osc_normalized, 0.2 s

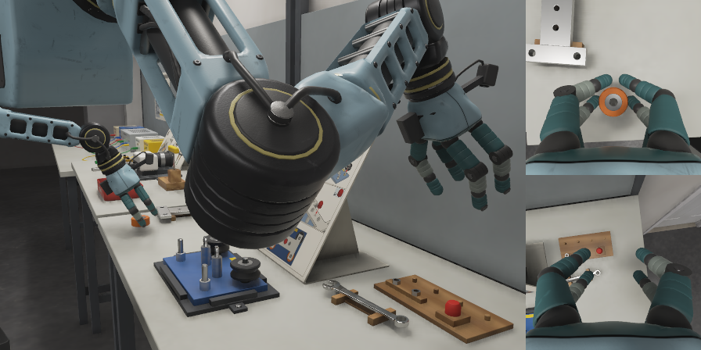R 403 -426 226, 43 -20 -88, -42 -91 0, 59, tips 19 -38 131, 19 38 131, -19 38 131, -19 -38 131. L 360 324 41, 46 -17 -87, -35 -94 0, 8, tips 19 15 128, 19 -9 126, -19 -26 131, -19 27 131. Base. Camera -180 -676 353, 67 72 -19, 73 -68 0

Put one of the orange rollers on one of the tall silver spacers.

[0.000, 0.000, 0.000, 0.000, 0.000, 0.000, -0.06, 0.000, 0.000, 0.000, 0.000, 0.000, 0.000, 0.000, 0.000, 0.000, 0.000, 0.000, 0.000, -0.048, -0.179, 0.103, 0.000, -0.001, -0.205, 0.87, 0.000, 0.000, 0.000, 0.000, 0.000, 0.000, 0.000, 0.000, 0.000, 0.000, 0.000, 0.000, 0.000, 0.000, 0.000]
